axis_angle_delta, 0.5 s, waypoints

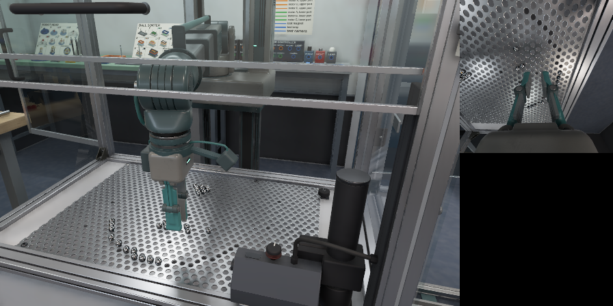R 789 189 58, 0 0 -100, 100 8 0, 19. Camera 1221 408 382, -88 -25 -39, -27 96 0

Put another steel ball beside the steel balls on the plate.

position: 5.6 0.0 -0.6; rotation: 0.28 -0.22 0.94 1.4
